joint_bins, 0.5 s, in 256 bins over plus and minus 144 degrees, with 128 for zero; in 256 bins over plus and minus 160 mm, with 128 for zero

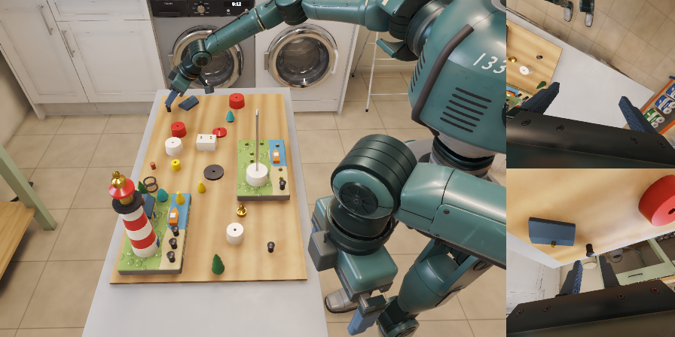R joints 74 58 -106 49 88 -28 26, 590 -601 915, 53 -24 -81, 42 91 1, 32. L joints 124 53 -118 111 -71 84 -128, 420 240 1149, 0 0 -100, 0 100 0, 110. Torso joints 503. Base. Camera 582 422 1595, -18 -67 -72, -96 27 -1

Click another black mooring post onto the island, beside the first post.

123 123 132 119 135 129 120 73 128 128 128 128 128 128 128 255 128 128 128 128
